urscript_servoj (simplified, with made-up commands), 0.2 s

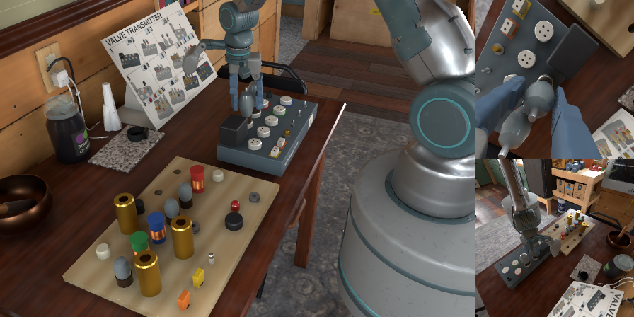R joints 13 41 99 0 40 43, 589 -133 121, 1 0 -100, 84 54 1, 50. Torso joints 183. Camera -32 693 696, 48 -64 -59, -80 -60 0
servoj([0.2351, 0.7212, 1.7213, 0.0045, 0.6897, 0.7591])
rq_move(112)
set_torso([0.183])

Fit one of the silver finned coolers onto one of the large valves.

servoj([0.2355, 0.7051, 1.7210, 0.0054, 0.7047, 0.7582])
rq_move(93)
